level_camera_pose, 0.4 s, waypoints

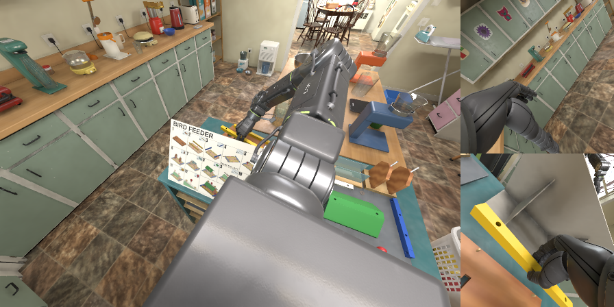R 60 551 519, -17 97 16, -65 1 -76, 10, tips 13 26 104, 20 48 106, 5 50 104, -8 36 47, -18 35 42. L -501 363 16, -18 97 18, 68 26 -68, 81, tips 13 10 103, 18 -89 104, 3 -90 105, -11 -90 102, -24 -88 86. Base. Head -60 52. Camera 676, 0 79 61, 100 0 0
R515638380483597516435501424010t500500500i500500500m500500500r500500500l500500500 L375591254482597518568526432081t500500500i500500500m500500500r500500500l500500500 B500500500 E500500

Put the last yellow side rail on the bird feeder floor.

R513648381482597515437501423000t501512496i499494498m500495497l500499501 L375591254481597518568526432081
